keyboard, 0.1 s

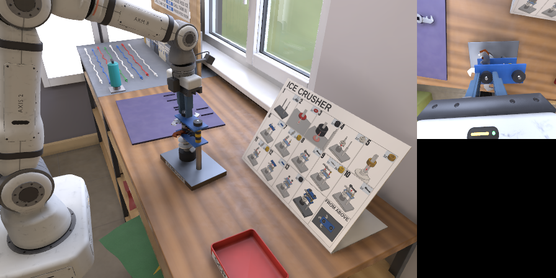R -70 450 852, 0 100 1, 62 0 -79, 25. Camera 643, 0 54 84, 100 0 0

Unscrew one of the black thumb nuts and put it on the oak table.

> q11 x25
